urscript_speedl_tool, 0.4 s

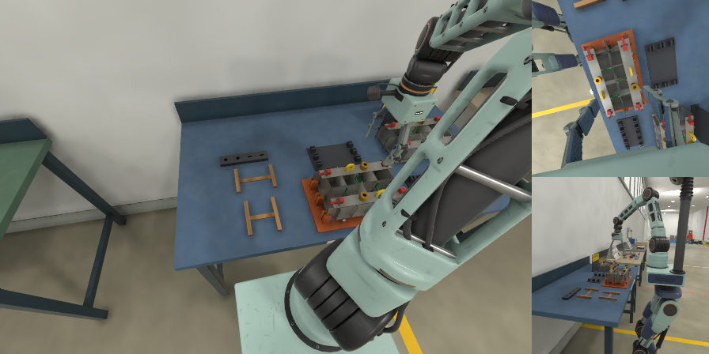R 325 467 451, 0 100 0, -18 0 98, 95. Base. Camera 729, 0 81 59, 100 0 0

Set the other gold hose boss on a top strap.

speedl(in_tool([0.001, 0.001, -0.001, 0.00, 0.00, 0.00]), a=5)
rq_move(0)
set_base([0.000, 0.000, 0.000])
